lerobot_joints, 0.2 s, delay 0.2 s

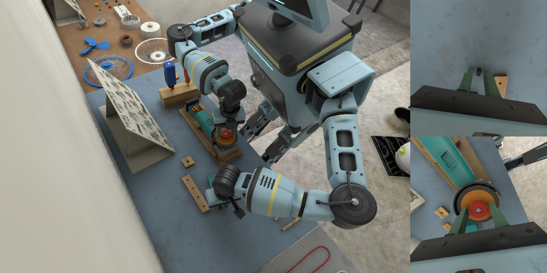R joints 113 -6 -93 102 88 -87 -150, 322 113 124, -1 1 -100, -98 22 1, 48. L joints 94 65 -87 112 -104 79 -48, 439 336 24, 0 1 -100, 99 -11 0, 25. Torso joints 424. Base. Camera 633 588 861, -25 -54 -81, -92 39 3
{"right_j1.pos": 113.5, "right_j2.pos": -5.5, "right_j3.pos": -93.4, "right_j4.pos": 101.9, "right_j5.pos": 88.3, "right_j6.pos": -86.6, "right_j7.pos": -149.8, "right_grip.pos": 44, "left_j1.pos": 94.2, "left_j2.pos": 64.6, "left_j3.pos": -87.2, "left_j4.pos": 111.8, "left_j5.pos": -104.5, "left_j6.pos": 78.9, "left_j7.pos": -48.0, "left_grip.pos": 23, "t1.pos": 424.4, "forward.pos": 0.0, "left.pos": 0.0, "turn_left.pos": 0.0}

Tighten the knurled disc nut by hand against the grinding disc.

{"right_j1.pos": 113.5, "right_j2.pos": -5.5, "right_j3.pos": -93.4, "right_j4.pos": 101.9, "right_j5.pos": 88.3, "right_j6.pos": -86.6, "right_j7.pos": -149.8, "right_grip.pos": 40, "left_j1.pos": 94.2, "left_j2.pos": 64.6, "left_j3.pos": -87.2, "left_j4.pos": 111.8, "left_j5.pos": -104.5, "left_j6.pos": 78.9, "left_j7.pos": -48.0, "left_grip.pos": 23, "t1.pos": 424.4, "forward.pos": 0.0, "left.pos": 0.0, "turn_left.pos": 0.0}
